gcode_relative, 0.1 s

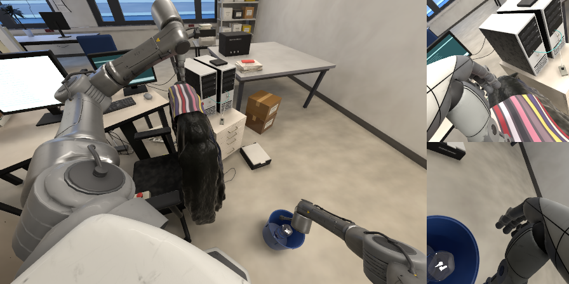R 613 -249 453, 0 -30 -95, 100 0 0, 91, tips 10 -3 134, 25 105 136, 7 105 136, -11 105 132. L 626 523 1143, 4 -4 -100, -68 -73 0, 83, tips 11 -1 134, 25 -101 136, 7 -101 135, -11 -101 131. Camera 124 45 1397, 59 37 -72, 53 -85 0

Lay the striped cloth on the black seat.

T1 G91 G1 X-0.2 Y0.2 Z9.0 A0.8 B0.6 C-0.5 S91.4
T2 G91 G1 X0.0 Y0.0 Z0.0 A0.0 B0.0 C0.0 S83.2
